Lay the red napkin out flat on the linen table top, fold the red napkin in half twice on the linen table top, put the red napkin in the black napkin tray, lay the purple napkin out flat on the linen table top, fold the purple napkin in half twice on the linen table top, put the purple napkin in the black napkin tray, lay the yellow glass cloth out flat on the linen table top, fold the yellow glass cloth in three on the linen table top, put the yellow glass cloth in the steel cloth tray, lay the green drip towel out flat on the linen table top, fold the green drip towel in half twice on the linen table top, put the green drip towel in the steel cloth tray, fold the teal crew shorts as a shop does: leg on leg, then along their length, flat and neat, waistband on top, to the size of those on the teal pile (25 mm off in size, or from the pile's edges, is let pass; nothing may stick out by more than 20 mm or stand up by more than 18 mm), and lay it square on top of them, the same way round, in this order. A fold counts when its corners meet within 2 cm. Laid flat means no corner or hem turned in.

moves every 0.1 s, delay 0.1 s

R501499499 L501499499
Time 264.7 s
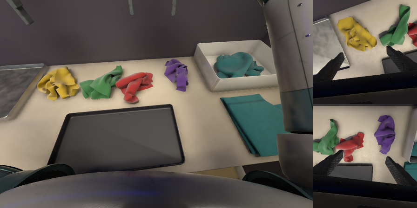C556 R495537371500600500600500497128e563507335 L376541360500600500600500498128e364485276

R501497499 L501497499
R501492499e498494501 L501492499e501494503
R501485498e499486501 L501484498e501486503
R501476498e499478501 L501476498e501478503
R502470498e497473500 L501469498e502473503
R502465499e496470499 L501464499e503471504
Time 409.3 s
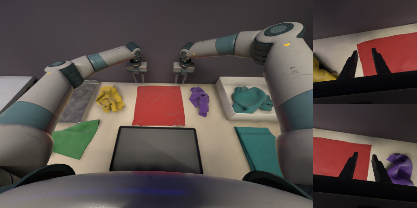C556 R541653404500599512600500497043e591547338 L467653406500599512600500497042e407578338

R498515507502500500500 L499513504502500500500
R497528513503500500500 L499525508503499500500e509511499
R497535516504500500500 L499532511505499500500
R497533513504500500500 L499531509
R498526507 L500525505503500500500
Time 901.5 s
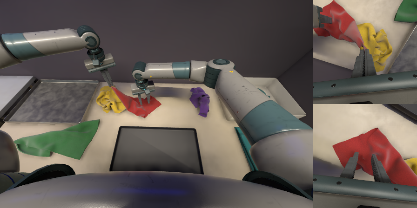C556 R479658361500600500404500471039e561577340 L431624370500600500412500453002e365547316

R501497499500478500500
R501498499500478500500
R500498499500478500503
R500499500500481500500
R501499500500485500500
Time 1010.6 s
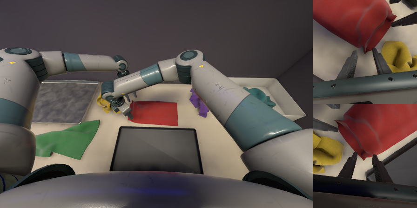C556 R456660338509599511569501427045e530568338 L456660371508599489427499431045e387562332

R521493498498493501505 L502495495502496502505
R536488499496487502500 L503492493503492503500e500491501
R546485498495482503504 L505490491504490504500
R552484498494480503500 L505489491505488504500
R553484498494479503500 L504489490505487505500
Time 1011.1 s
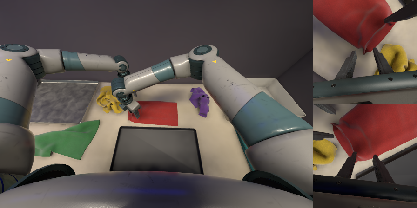C556 R467656338505600508579500439049e542565341 L457658369506600493434499425050e387559332

R550487499493478503500 L503490490505487505500
R547489499494478503500 L502490491504487505500
R543491500495478502500 L502491491503489503500
R541493501497478501505e541488498 L502492492501490502500
R540494502499477500500 L502493491500491501500
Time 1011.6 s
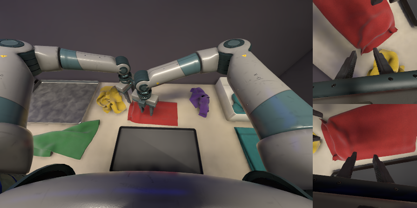C556 R486651338500600501594500466050e566560343 L458654366501600500448500414050e386555332

R539495503500477499497 L501493492500491500500
R539494503500477499500 L501493491500491500500
R538495503500477499500 L501493492500491500505
R537495503500477500500 L502493492500492500500
R536495504500477500500 L502493492500492500500e500495500
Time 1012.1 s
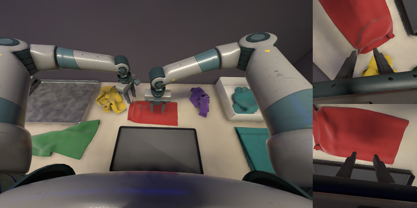C556 R502649340500600500600500499051e581555341 L458651363500600500460500408055e385554331

R536495505500478500500 L501494492500492500497
R535496505500478500500 L501494492500491500500
R533497504500477499505 L501495492500491500500
R531497505500477499500 L501494492500491500500
R529496505500477500497 L501494493500492500500
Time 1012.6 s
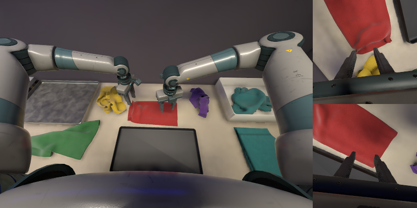C556 R516649342500600500595500531056e595552338 L458651360500600500471500404052e384554331

R528496506500478500500 L501495493500492500500
R527497506500477500500 L501495493500492500500
R525497506500477499500 L501496494500491500505
R524498506500477499500 L500496495500491501500
R522498507500477500500 L500496495499491501500
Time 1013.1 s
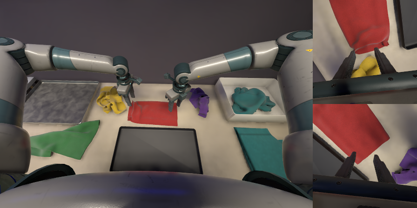C556 R527648345500600500580500561053e605550333 L458649358500600500483500401057e383553330

R520498508500477500505 L500497495499492500500
R517498508500478500500 L501497495500492500500
R513499507500481500497 L500498496500493500500
R508499505500485500500 L500499497500494500503
R505499503 L500499498
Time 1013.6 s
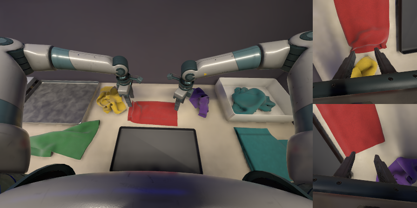C556 R534647349500600500557500582055e611548330 L458648357500600500495500400057e382553330

L500499498500498500495
hold
L500499499
hold
hold
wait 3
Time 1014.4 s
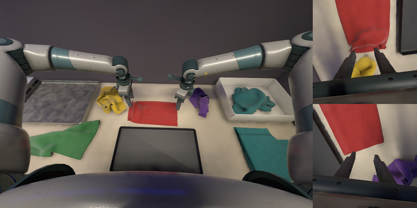C556 R535647350500600500553500585055e612548330 L458648356500600500497500400055e382553330

hold
R499499498
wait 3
R499503494500502500500 L500502494500497500503
R497507488500504500505 L498505488500492500497
R495512479500508500500 L496509479500486500500
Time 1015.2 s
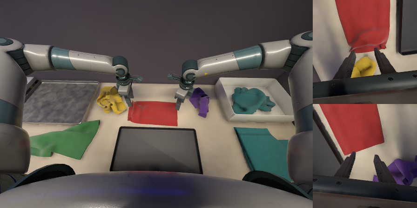C556 R535648349500600500553500585055e611548330 L458648356500600500498500400058e382553330

R494516473500511500500 L495512474500482500493
R493518471500513500500 L495515472500479500500
R493519471500513500500 L495516473500478500500
R494518474500513500500 L495516475500477500500
R494518476500513500500 L496515477500477500496
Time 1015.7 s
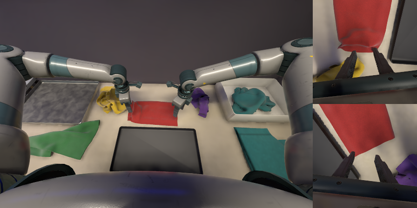C556 R532654340500600500565500576060e610554331 L456653347500600500522500403050e379558327

R495518480500514500500 L496515480500477500500
R496518483500514500504 L497515484500478500500e498512497
R498517487500513500500 L498515489500479500500
R500517490500511500500 L499514493500481500500
R500516493500508500497 L500513496500487500500
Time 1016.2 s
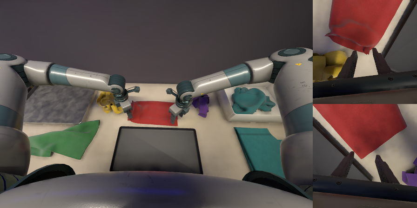C556 R530662332500600500579500562064e609562331 L455660340500600500552500415046e376563325

R500517495500504500500 L500513498500493500503
R500516496e497510500 L501513499
R500516497 L501513499
R500514498 L501511499500500500495
R500511499 L500508499
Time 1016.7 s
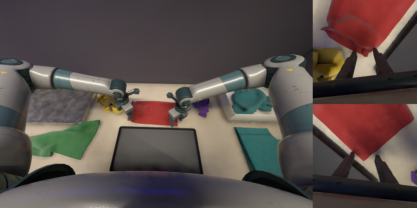C556 R530669330500600500583500556061e608567331 L455666339500600500562500422049e377567325

L500504499
L500502499
hold
hold
hold
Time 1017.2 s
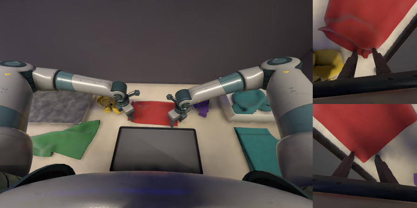C556 R530671330500600500583500556061e607569331 L455668339500600500562500422044e377569325

hold
hold
R501501499500500500491 L500499499500500500494
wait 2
R501500498 L500499499
R501500499500500499490 L500499499500500500494
L501499499
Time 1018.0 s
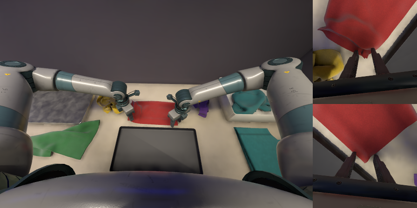C556 R530672330500600500583501556052e608569330 L455668339500600499562499422038e377569325

R501500500500500499490 L501499499500500500494
R501500499501500500490
R501500499501500500490 L500500499500500500494
R500500499500500500490
R500500499500500500490 L500500499500500500492
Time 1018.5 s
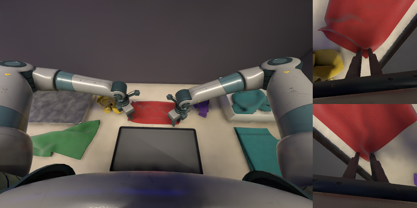C556 R530671330500600500583500556033e608569330 L455668339500600499562499421020e377569325

R500501499500500500490
R501501499500500500490 L500499499500500500497
R501500499500500500491 L501499499
R500500499500500499493 L501499499501500500495
R500501499500500499495 L500499499
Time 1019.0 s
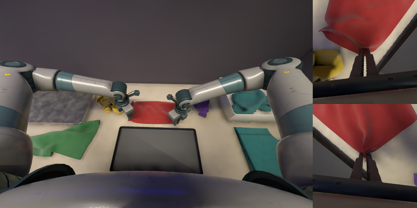C556 R530671330500600500583500556011e608569330 L455668339500600499562499421007e377569325

hold
R500500500500500500500 L500499500
hold
R501501499 L501499499
L500499499
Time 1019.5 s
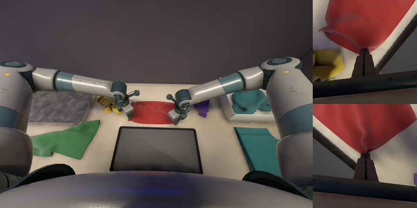C556 R530671330500600500583500557003e607569331 L455668339500600500562500422002e377569325

hold
hold
hold
R501492499499500500500 L501494499499497501500
R502482501498500500500 L501487499497493501500
R503468503496499500500 L502476499496487501500
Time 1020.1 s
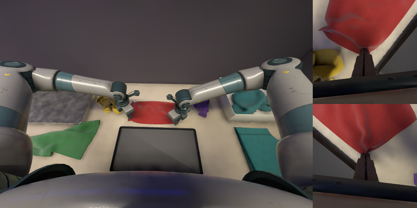C556 R530671330500600500583500556003e608569331 L455668339500600500563500422002e377569325

R504457505495499500500 L502467499494482501500
R505450505493503500500 L503460498493480502500
R506448505492508499500e507463499 L503456496492479502500
R507447505491514498500 L504453496492479503500
R508447506491518497500 L504450496491480504500e506472507
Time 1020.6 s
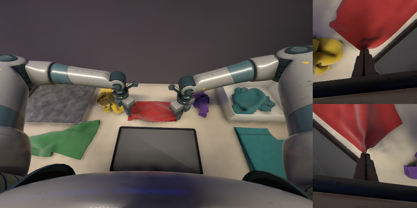C556 R532655332500600492584504554003e611557330 L456655338499600492579495439002e377563326

R508446505491520497500 L504447496491480504500
R507445505491520497500 L504445496490480504500
R506445503490520496500 L504443495490479504500
R504445501490520496500e502470496 L503442495490480504500
R502444499491519496500 L502442495491481505500e504469502
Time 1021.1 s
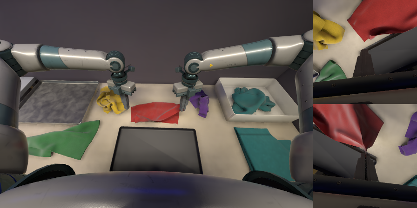C556 R535633334500598479596506529003e614544328 L457634337499598479594494465000e378552327

R501443497492517496500 L501443494492483505500
R501442494493515496500 L501443493493485505500
R500443490493513496500 L500443491493487505500
R500443488493513495500 L500443488493488505500
R500444485493513495500e497470494 L500444485493488505500
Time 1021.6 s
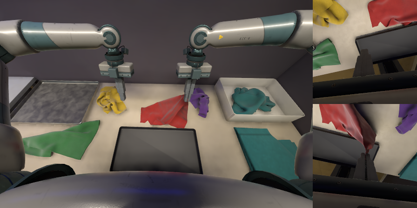C556 R536610333499595469600502504003e615531326 L457611335499595468599498490000e379539327

R499445481493513495500 L500445482493487505500
R499447475493512495500 L500447477494487505500e501469493
R500454467494510496500 L500453468495490504500
R500461460496507498500e506476486 L499460459496493503500
R500469453498505498500 L499469451497495502500
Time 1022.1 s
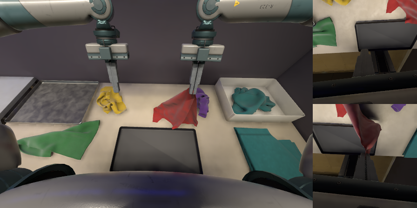C556 R535588325499592460599495487003e615519322 L458589327499592460600504507000e379527324

R499475450498503499500 L499476449498497502500
R498483454498502499500 L499483454499498502500
R499489463e504490492 L499488464
R500494477 L500494478499499500500
R500497489499501500500 L500497489
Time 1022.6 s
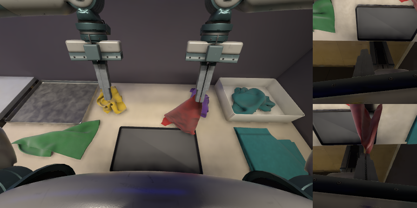C556 R535578308499591458598493482003e618511317 L457579310498591458599507512000e375519320

hold
hold
hold
hold
hold
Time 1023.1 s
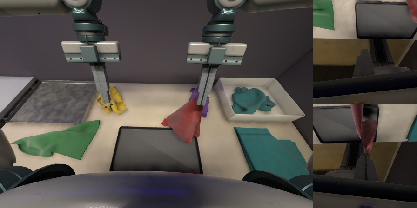C556 R535578305499590457598492481003e619510316 L457578307499591457599507513000e375519319

L500500498
hold
hold
hold
hold
